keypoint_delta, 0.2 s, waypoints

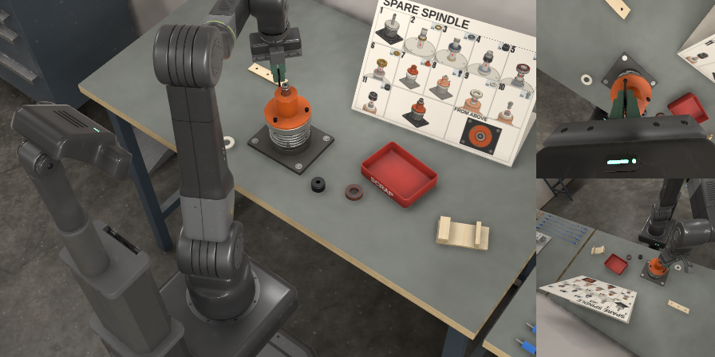R -74 1152 1216, 0 100 2, 100 0 9, 4. Base. Camera 1349, -7 78 62, 100 9 0

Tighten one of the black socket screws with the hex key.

R503482501505500491491500505 B500500500
